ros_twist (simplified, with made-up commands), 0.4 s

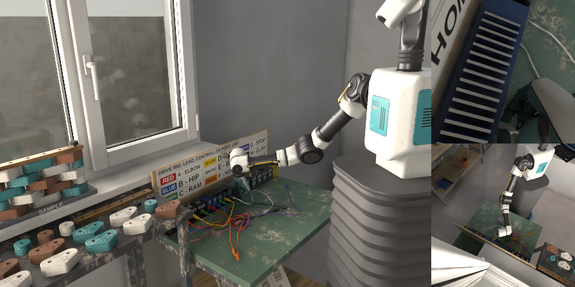R 415 -549 30, 53 8 -85, -77 -36 -52, 0, tips 15 35 106, 19 55 108, 6 45 63, -10 43 56, -22 42 51. Base. Camera 685 920 783, -13 -94 -30, -99 15 -4

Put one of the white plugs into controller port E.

twist: {linear: {x: -0.011, y: 0.008, z: -0.003}, angular: {x: -0.06, y: -0.06, z: 0.13}}
gripper: {position: 0.000}
thumb: {thumb_x: 0.000, thumb_y: 0.000, thumb_z: 0.000}
index: {index_x: 0.000, index_y: 0.000, index_z: 0.000}
middle: {middle_x: 0.000, middle_y: 0.000, middle_z: 0.000}
ring: {ring_x: 0.000, ring_y: 0.000, ring_z: 0.000}
little: {little_x: 0.000, little_y: 0.000, little_z: 0.000}
cmd_vel: {linear: {x: 0.000, y: 0.000}, angular: {z: 0.000}}
